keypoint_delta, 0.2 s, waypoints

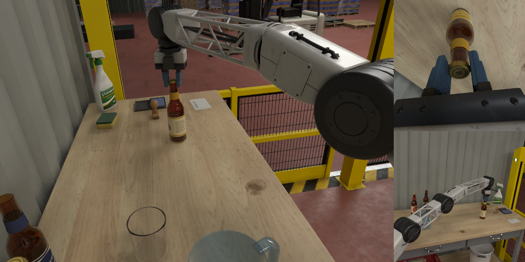R -94 302 915, -1 100 1, 99 1 -13, 30. Camera 524, -2 47 88, 100 5 0

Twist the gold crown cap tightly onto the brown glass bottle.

R498531503531501492472500500
